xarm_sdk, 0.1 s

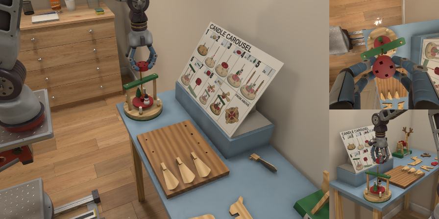R 793 -81 243, 1 -2 -100, 99 -11 1, 33, tips 19 -24 145, 18 25 146, -18 24 145, -18 -25 146. Base. Camera 508 -951 727, 32 72 -62, 91 -41 0
arm.set_servo_cartesian([792.9, -81.4, 243.1, 179.2, 1.3, 83.7])
arm.set_gripper_position(223)
arm.move_thumb(19.1, -24.5, 145.3)
arm.move_index(18.4, 24.6, 145.8)
arm.move_middle(-18.4, 24.0, 145.4)
arm.move_ring(-18.4, -24.9, 145.7)
base.move(0.0, 0.0, 0.0)

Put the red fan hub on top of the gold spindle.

arm.set_servo_cartesian([791.5, -59.9, 235.1, 179.0, 0.8, 84.2])
arm.set_gripper_position(120)
arm.move_thumb(18.4, -14.1, 142.1)
arm.move_index(18.4, 7.2, 140.2)
arm.move_middle(-18.4, 8.5, 140.6)
arm.move_ring(-18.4, -7.2, 140.4)
